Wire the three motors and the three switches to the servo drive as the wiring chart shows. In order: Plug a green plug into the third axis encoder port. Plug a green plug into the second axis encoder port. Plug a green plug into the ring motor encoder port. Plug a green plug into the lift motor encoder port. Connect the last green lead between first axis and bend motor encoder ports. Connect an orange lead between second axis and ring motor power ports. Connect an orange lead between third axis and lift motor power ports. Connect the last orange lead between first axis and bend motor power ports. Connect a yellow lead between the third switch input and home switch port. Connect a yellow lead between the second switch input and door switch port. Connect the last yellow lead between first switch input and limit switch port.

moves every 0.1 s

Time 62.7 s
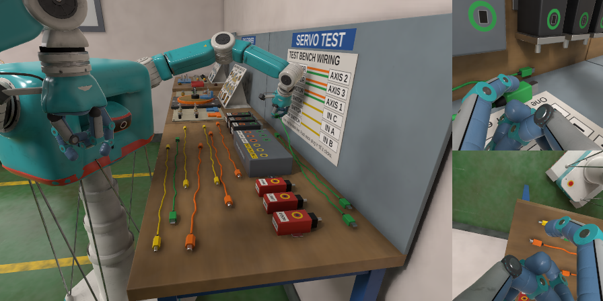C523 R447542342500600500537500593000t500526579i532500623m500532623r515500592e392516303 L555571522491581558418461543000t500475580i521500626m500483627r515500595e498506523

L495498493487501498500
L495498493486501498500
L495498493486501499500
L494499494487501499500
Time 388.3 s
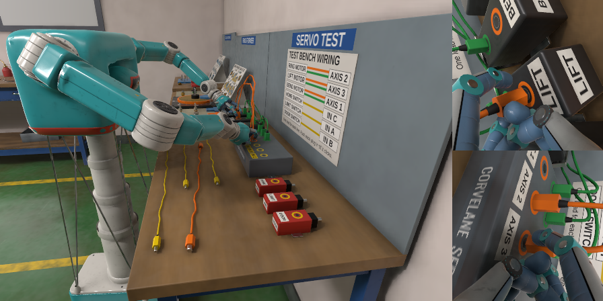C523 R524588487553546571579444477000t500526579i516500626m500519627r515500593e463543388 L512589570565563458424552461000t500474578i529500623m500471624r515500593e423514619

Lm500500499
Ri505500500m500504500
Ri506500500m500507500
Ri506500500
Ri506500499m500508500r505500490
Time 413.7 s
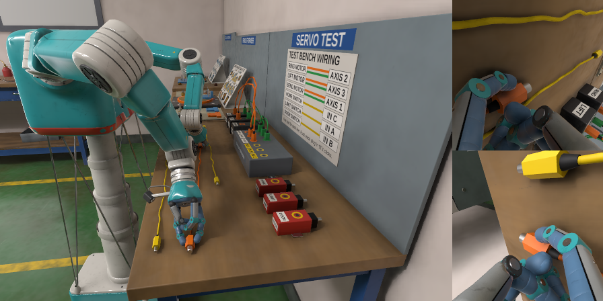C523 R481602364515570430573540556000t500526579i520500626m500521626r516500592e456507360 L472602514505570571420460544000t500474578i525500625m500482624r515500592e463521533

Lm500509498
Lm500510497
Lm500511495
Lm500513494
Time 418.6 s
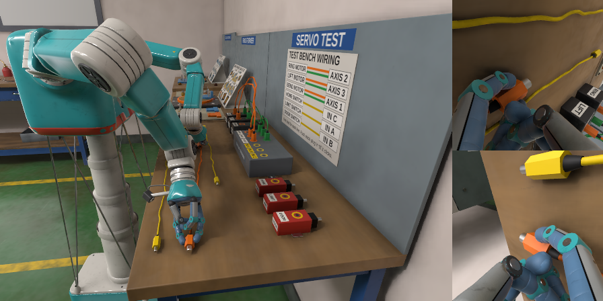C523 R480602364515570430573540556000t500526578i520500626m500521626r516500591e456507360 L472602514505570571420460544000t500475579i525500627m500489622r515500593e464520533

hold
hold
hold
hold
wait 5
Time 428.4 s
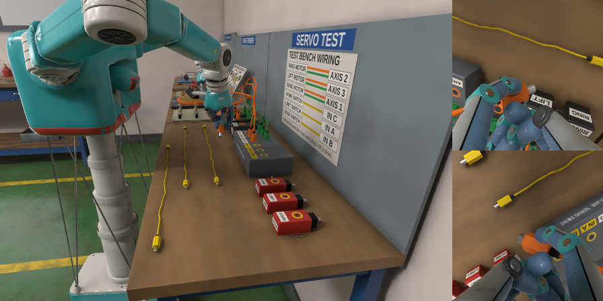C523 R497560440505596526589484542000t500526578i519500626m500520626r516500592e457488366 L478563558514596476408522534000t500474578i517500626m500481626r514500593e421493618

R507495535510507497500 L506496515492495495500
R507498535509507496500 L506498513492495495500
R507499537509508496500 L506498513492494495500
R506500538509509495500 L505499514492494495500
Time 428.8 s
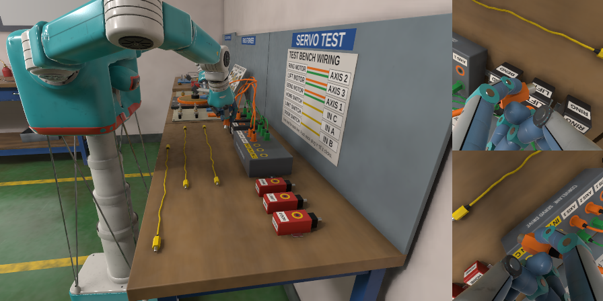C523 R501560456514591538593474528000t500526578i519500626m500520626r516500591e462490372 L481563564524591467408532523000t500474579i517500626m500481626r515500592e413493622

R505501537508510495500 L504499513492494494500
R504502536508510495500 L504499511492493494500
R505503535508511494500e511503523 L504499511492493495500
R505503536508512494500 L505499512493493495500
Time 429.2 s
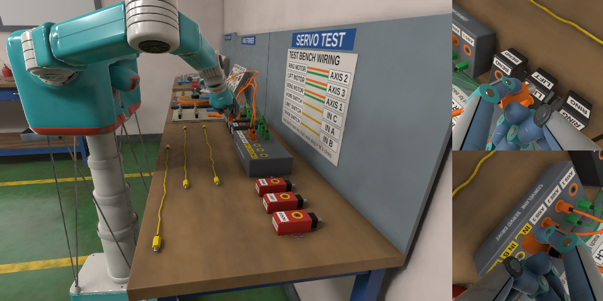C523 R503562472528585545593465509000t500526578i519500626m500520626r516500592e468492382 L484563569535584459409542509000t500474579i517500626m500481626r514500592e406494624

R505502536507512494500 L505499511493493495500
R506504534507513495500 L506499509493493495500
R507504534506513495500 L507500508494493495500
R508504535506513495500 L507500507495492495500
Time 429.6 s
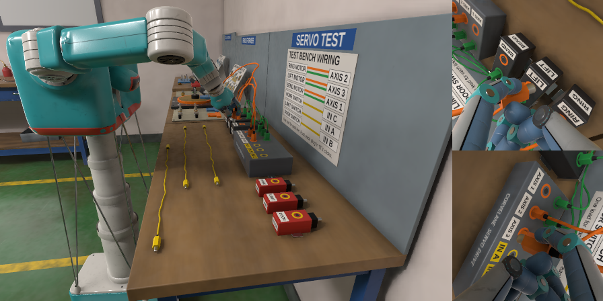C523 R507564488543578546590458488000t500526578i519500626m500520626r516500592e472498394 L487564573546577456413548495000t500474579i517500626m500481626r514500592e403494625

R509505536505513495500e508519535 L506501506495493496500
R510507534504513496500 L506501504496494497500
R512508533503513497500 L506502503497494498500
R513510532502513498500 L506502501497495498500
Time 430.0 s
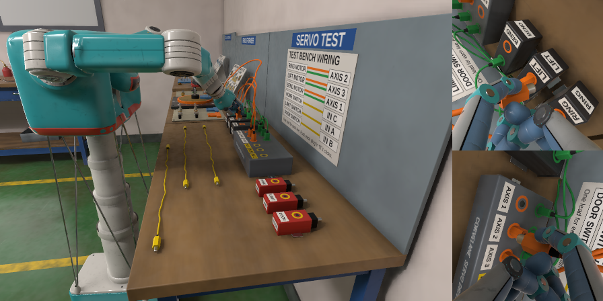C523 R512568503555573540583455468000t500526578i519500626m500520626r516500592e475507411 L491565575553573456416551483000t500474579i517500626m500481626r515500592e402495625

R514514530501513498500e497517543 L506502500498495498500
R514517526501512498500 L505503500499495498500
R513520518500508498500 L504503500500496499500
R512523510500505498500 L502504500500497500500
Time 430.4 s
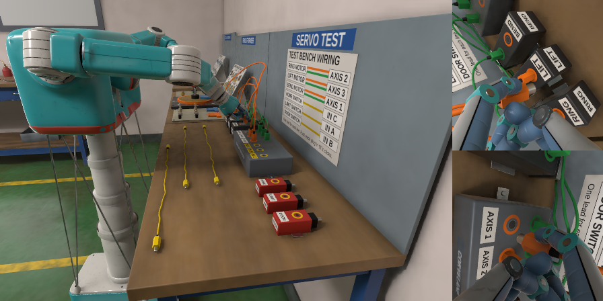C523 R518576513562572532577454456000t500526578i519500626m500520626r516500592e473515427 L493567575557571459418553478000t500474578i517500626m500481626r514500593e404496625

R508519504 L502502500500497499500
R503514501 L501502500
R500506500
L499499500
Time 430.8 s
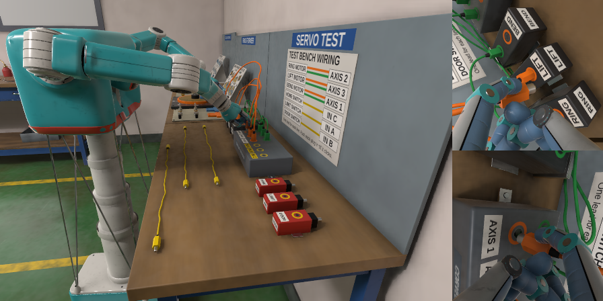C523 R520583514563571531576453455000t500526578i519500626m500520626r516500591e471521430 L494568575558571460419553476000t500474579i517500626m500481626r515500592e405496625

hold
hold
hold
hold
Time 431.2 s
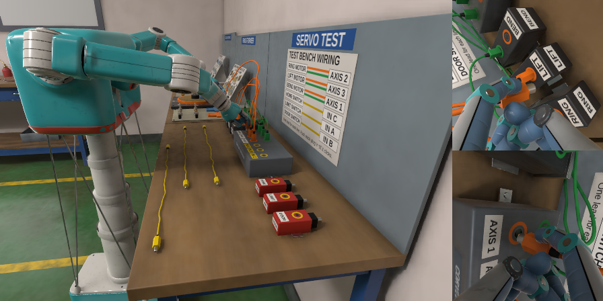C523 R520583514563571531576453455000t500526578i519500626m500520626r516500592e471521430 L494569575558571460419553476000t500474578i517500626m500481626r514500592e405496625

Li494500497m500507497
Li486500494m500514494
hold
hold
hold
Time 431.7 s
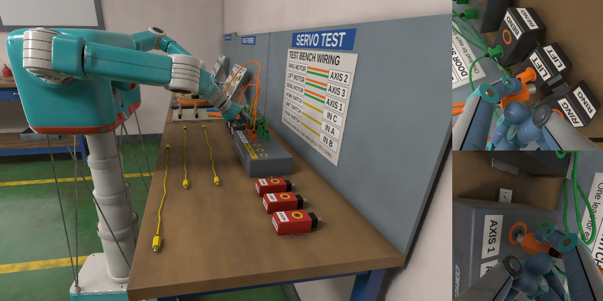C523 R520583514563571531576453455000t500526578i519500626m500520626r516500591e471521430 L494569575558571460419553476000t500474579i517500626m500481626r515500592e405496625

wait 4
R499499500
R499499501500500499500
R499500502501500497500
R499500502501500497500
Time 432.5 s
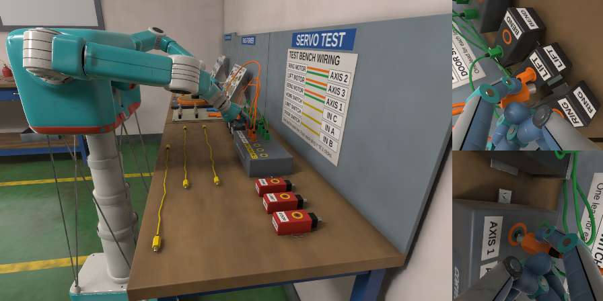C523 R520583514565569532575451454000t500526578i519500626m500520626r516500592e471522431 L494569575558571460419553476000t500474579i517500626m500481626r514500592e405496625

R499500502500500497500e500499503
R499499501500500497500
R499499501500500497500
hold
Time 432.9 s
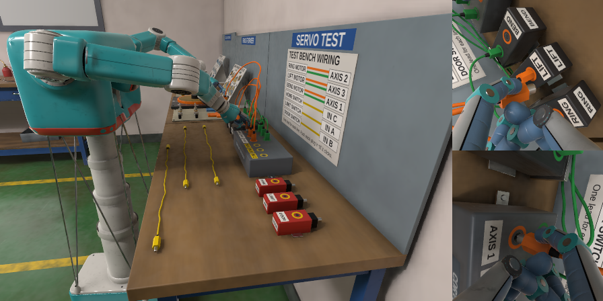C523 R520584515567567532572448454000t500526578i519500626m500520626r516500591e471522432 L494568575558571460419553476000t500474579i517500626m500481626r515500592e405497625

R499499500501500499500
hold
hold
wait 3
R500498499
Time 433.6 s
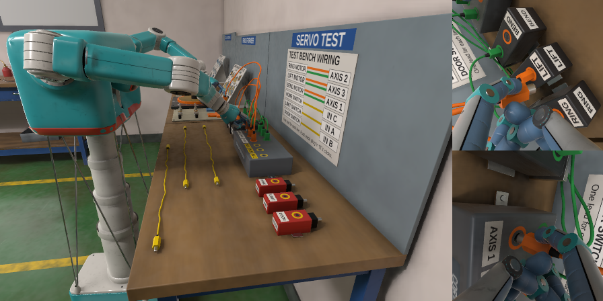C523 R520584515568566533572448454000t500526578i519500626m500520626r516500592e471522431 L494569575558571460419553476000t500474579i517500626m500481626r514500592e405497625

hold
R500499499
R500500499
hold
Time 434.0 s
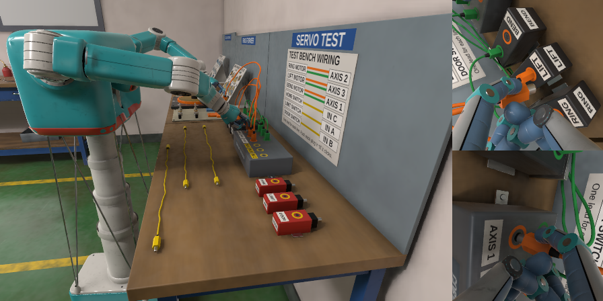C523 R521584514568566533572448454000t500526578i519500626m500520626r516500592e471523431 L494569575558571460419553476000t500474579i517500626m500481626r515500592e405497625

R499499500
R498499500
hold
R499499500
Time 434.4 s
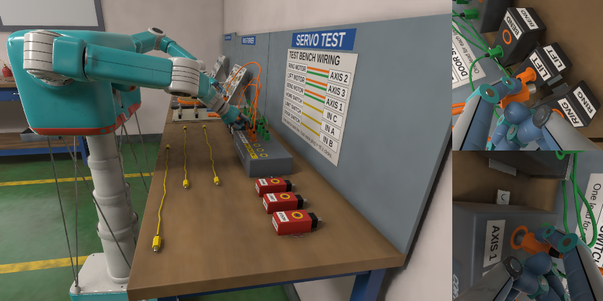C523 R520585514568566533572448454000t500526578i519500626m500520626r516500592e471523431 L494569575558571460419553476000t500474578i517500626m500481626r514500592e405497625

R500499500
hold
R499499500
hold
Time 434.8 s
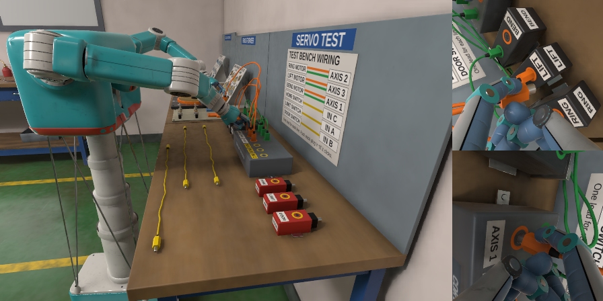C523 R521585515568566533572448454000t500526578i519500626m500520626r516500591e471523431 L494569575558571460419553476000t500474579i517500626m500481626r515500592e405497625

R499499500
R499499500
R499500500
hold
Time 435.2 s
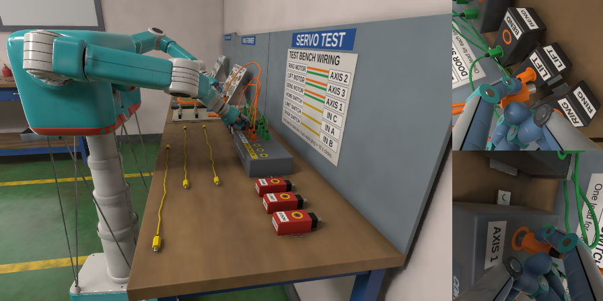C523 R521586515568566533572448454000t500526578i519500626m500520626r516500592e471524431 L494569575558571460419553476000t500474578i517500626m500481626r514500592e405497625

R498500500
hold
R498500500
R499501500
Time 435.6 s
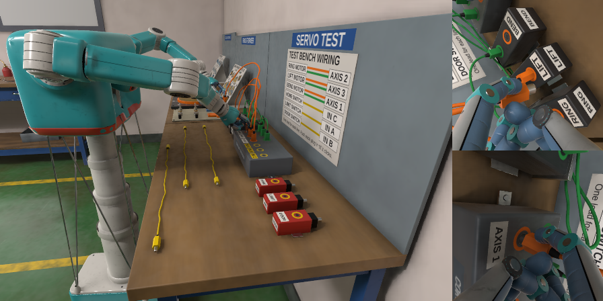C523 R520586515568565533572448454000t500526578i519500626m500520626r516500592e471524431 L494569575558571460419553476000t500474579i517500626m500481626r514500592e405497625

hold
R499501499
hold
R499501500
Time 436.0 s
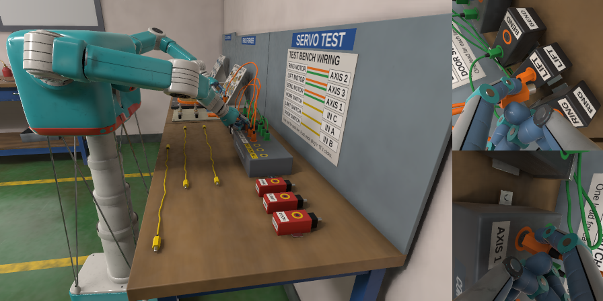C523 R520586514568565533572448454000t500526578i519500626m500520626r516500592e471524431 L494569575558571460419553476000t500474579i517500626m500481626r515500592e405497625

R499501500
hold
R499501499
hold
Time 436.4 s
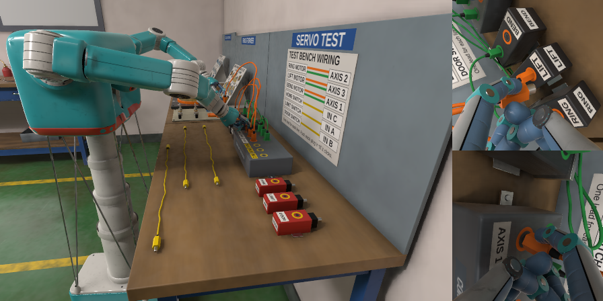C523 R520587514568565533572448454000t500526578i519500626m500520626r516500592e471524431 L494568575558571460419553476000t500474578i517500626m500481626r514500592e405497625

R499501500
hold
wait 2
Ri507500500m500506500
Rm500508500
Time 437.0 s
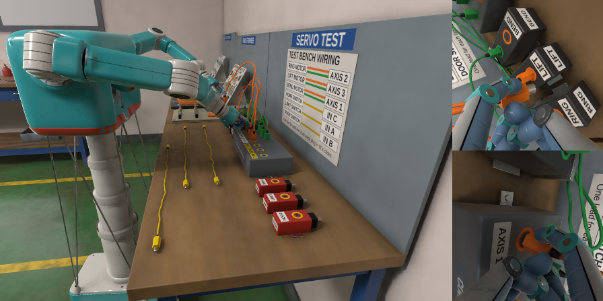C523 R520587514568565533572448454000t500526578i520500626m500521626r516500592e470525431 L494569575558571460419553476000t500474579i517500626m500481626r515500592e405497625

Ri506500499m500508500
Ri506500500m500507500
Ri503500499m500502499
Ri502500499m500500498
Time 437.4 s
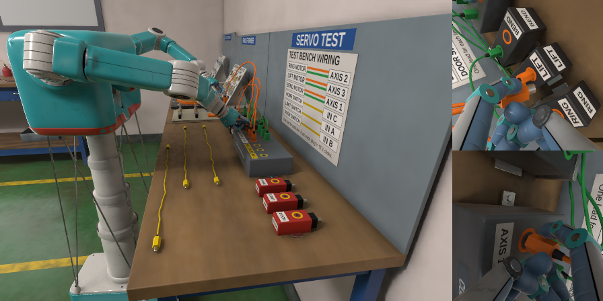C523 R520587514568566533572448454000t500526578i527500625m500529626r516500592e470525431 L494569575558571460419553476000t500474578i517500626m500481626r514500592e405497625

Ri501500498m500499498
hold
Rm500500499
Rm500500499
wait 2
R500496500
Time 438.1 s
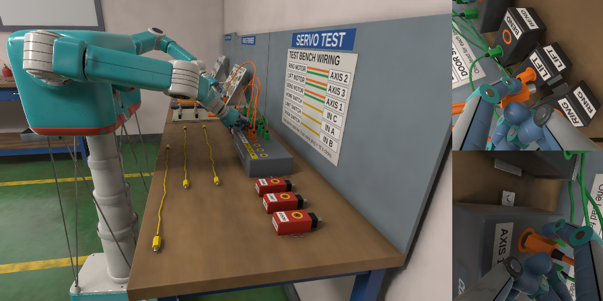C523 R520587514568566533572448454000t500526578i528500624m500528623r516500592e470525431 L494569575558571460419553476000t500474579i517500626m500481626r515500592e405497625

R500494500
R500491500
R500490501499500500500
R501489501
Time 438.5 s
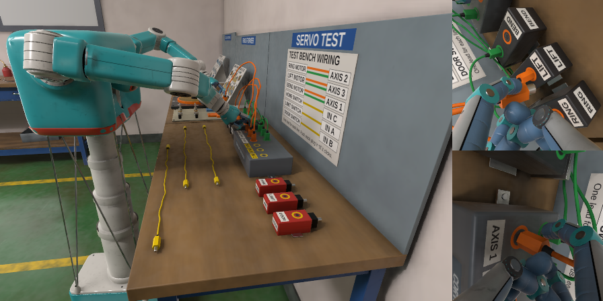C523 R520584515568566532572448454000t500526578i528500624m500528623r516500592e471523431 L494569575558571460419553476000t500474579i517500626m500481626r514500592e405497625

R502489501499500500500
R503492501499500499500
R502495501499500499500
R501497500499500500500
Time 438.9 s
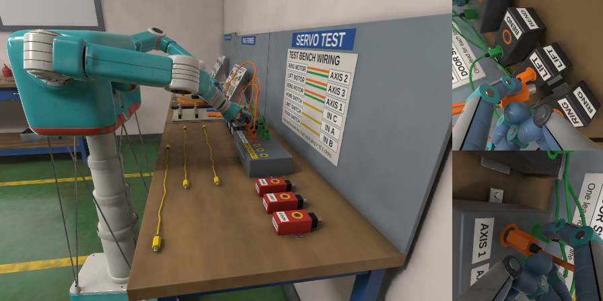C523 R522582515568566531572447455000t500526578i528500624m500528623r516500591e471521432 L494569575558571460419553476000t500474579i517500626m500481626r515500592e405497625

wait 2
R499498500
Ri492500499m500492500
Ri494500501m500494501
Ri494500501m500494501
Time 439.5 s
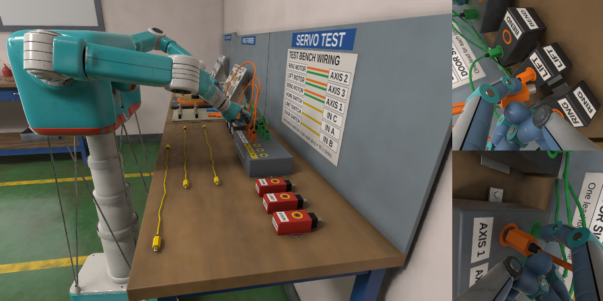C523 R522582515568566531572447455000t500526578i524500624m500524624r516500592e471521432 L494569575558571460419553476000t500474578i517500626m500481626r514500592e405497625

Ri493500501m500493501
Ri492500499m500492499
Ri490500498m500490498
Ri490500497m500490497
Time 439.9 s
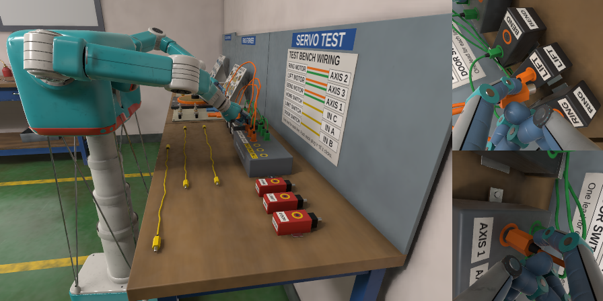C523 R522582515568566531572447455000t500526578i516500624m500516624r516500591e471521432 L494569575558571460419553476000t500474579i517500626m500481626r515500592e405497625

Ri490500497m500490497
Ri490500497m500490497
Ri490500496m500490496
Ri490500496
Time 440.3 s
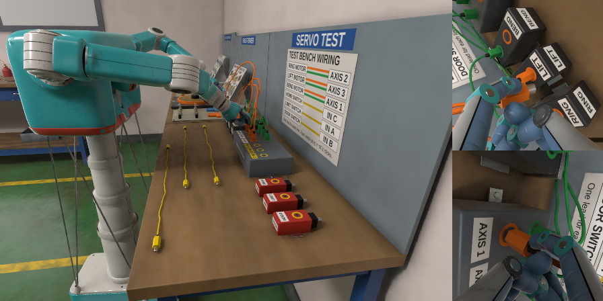C523 R522582515568566531572447455000t500526578i512500624m500513624r515500592e471521432 L494569575558571460419553476000t500474578i517500626m500481626r514500592e405497625

Rm500489496
hold
hold
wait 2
R499500500
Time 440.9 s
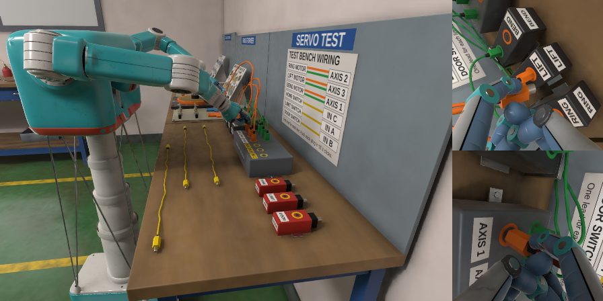C523 R522582515568566531572447455000t500525578i511500624m500513624r515500592e471521432 L494569575558571460419553476000t500474579i517500626m500481626r515500592e405497625

R499501500
R500502500
hold
R500503499e500499502
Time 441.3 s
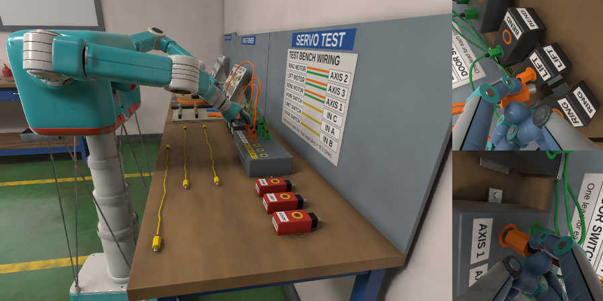C523 R522582515569566531572447455000t500525578i512500624m500513624r515500592e471522432 L494569575558571460419553476000t500474578i517500626m500481626r514500592e405497625

R499504499
R499504499
R500504499
R500505499
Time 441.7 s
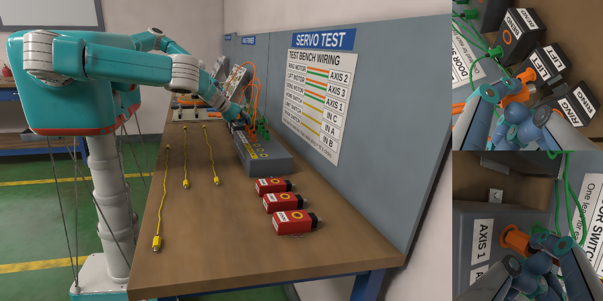C523 R522582515569566531571447455000t500525578i512500624m500513624r516500592e471521432 L494568575559571460419553476000t500474579i517500626m500481626r514500592e405497625

hold
R499505499
R499506499
hold
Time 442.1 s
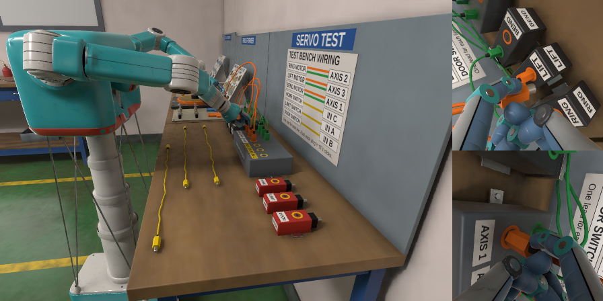C523 R522583515569565531571447455000t500525578i512500624m500513624r515500592e471522433 L494568575559571460419553476000t500474579i517500626m500481626r515500592e405497625

R500506499
R499505499
hold
R499505499
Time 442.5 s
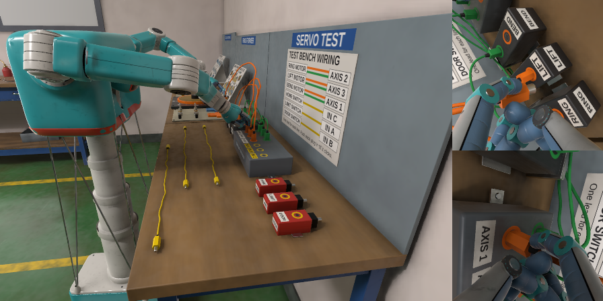C523 R522583515569565531571446455000t500525579i512500624m500513624r516500592e471522433 L494568575558571460419553476000t500474579i517500626m500481626r514500592e405497625

R499506499
hold
R498507499
R498508499
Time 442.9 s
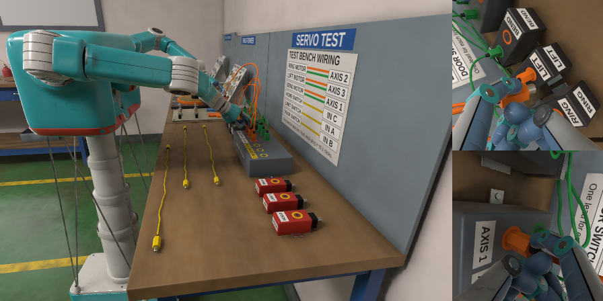C523 R522584515569565531571446455000t500525578i513500624m500513624r515500592e470522433 L494568575559571460419553476000t500474579i517500626m500481626r515500592e405497625

hold
R498508499
R498509499
R498510499
R498511499
R500499500500500500500
R499499500499500501500
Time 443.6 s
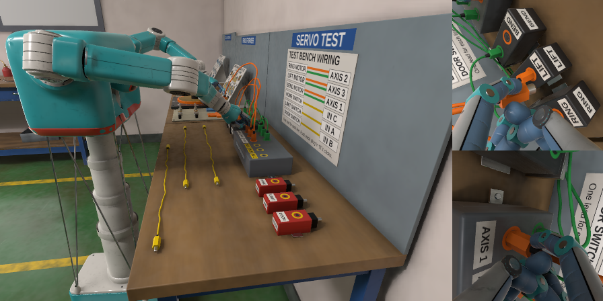C523 R522584515570564531571446454000t500525579i513500624m500513624r516500592e471523433 L493568575559571460419553476000t500474579i517500626m500481626r514500592e405497625

L500499500
R499501499 L499498500
hold
hold
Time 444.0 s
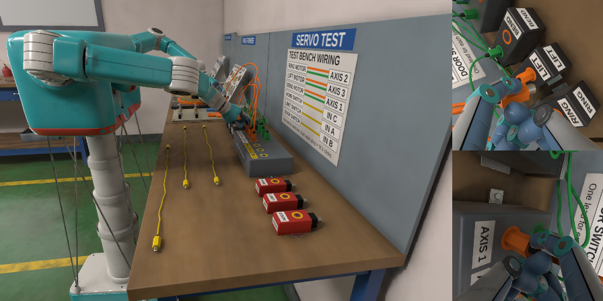C523 R522583515569565531571446455000t500525578i512500624m500513624r515500592e471523433 L494569575558571460419553476000t500474579i517500626m500481626r515500592e405497625

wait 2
R498501499499500501500i502500499m500502499
Ri506500500m500506500
R499500499500500501500i506500499m500506499
Ri506500499m500506499
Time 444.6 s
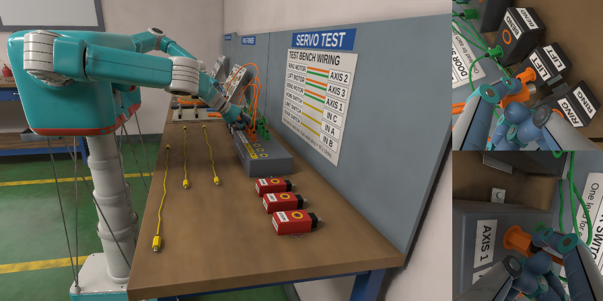C523 R522584515569566531572446455000t500526579i516500623m500517623r516500592e471523432 L494569575558571460419553476000t500474579i517500626m500481626r514500592e405497625

Ri506500499m500508500
Ri509500500m500506501
Ri506500501
R499498500i503500501
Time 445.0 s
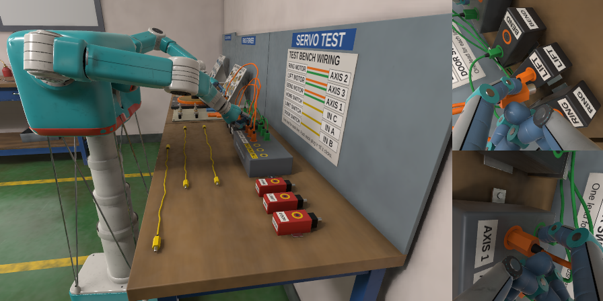C523 R522584515568566531572447455000t500526578i524500623m500524624r515500592e471523432 L494569575558571460419553476000t500474579i517500626m500481626r515500592e405497625

Rm500501500
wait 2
R493494498 L499498499
R486490496500500499500
R480484492 L499498497
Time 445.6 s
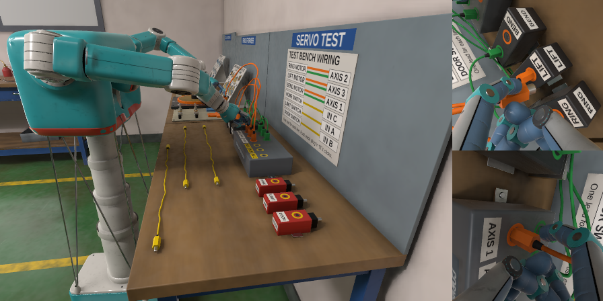C523 R520583514569566531572447455000t500526578i525500624m500525624r516500592e471522431 L494569575558571460419553476000t500474579i517500626m500481626r514500592e405497625

R475481490498499500500e505484487 L499498495
R472478489494496502500 L500499491499498500500
R471477488490493505500 L502499488498497500500
R473479490488492507500 L502500487498497500500
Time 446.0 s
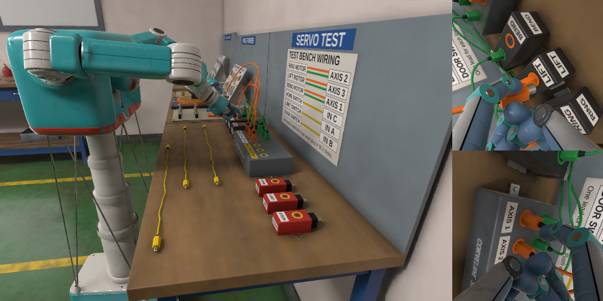C523 R508574509565570529576445464000t500526578i525500624m500525624r515500592e473513425 L494569571559570460419553473000t500474579i517500626m500481626r515500592e407498624

R477482492487492508500e501472498 L502500488498497499500
R482487492487492508500 L502500488498497499500
R486492490486492508500 L502500489498497499500
R490495487486492508500 L503499489498498498500
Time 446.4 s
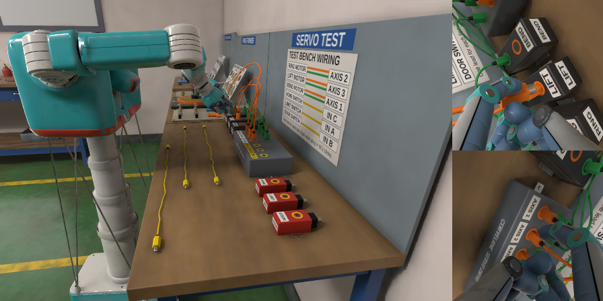C523 R499569505553582521585449485000t500526578i525500624m500525624r516500592e474503424 L496570566562568461421553468000t500474578i517500626m500481626r514500592e409502624

R492498485487492508500 L503500489498498498500
R493499484487492508500 L503500489498498498500
R495499482487491507500 L503499490498499498500
R496499480487491507500e500491496 L503500491499499498500
